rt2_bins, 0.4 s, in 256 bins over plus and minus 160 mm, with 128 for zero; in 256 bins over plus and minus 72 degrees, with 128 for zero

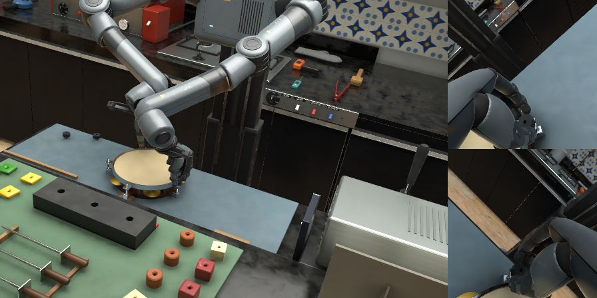R 365 -183 79, -1 0 -100, -99 -12 1, 21, tips 17 28 123, 25 65 124, 6 66 125, -13 41 66. L 513 1 79, 0 1 -100, 98 -18 0, 20, tips 17 -27 124, 25 -63 124, 6 -64 124, -14 -42 56. Base. Camera 1590 374 815, -85 -20 -48, -30 94 14

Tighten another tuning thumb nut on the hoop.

0 127 129 127 128 128 54 255 130 144 122 127 119 125 128 118 125 128 128 124 127 126 126 127 127 202 171 128 132 127 129 122 128 128 124 128 128 129 131 128 128 128
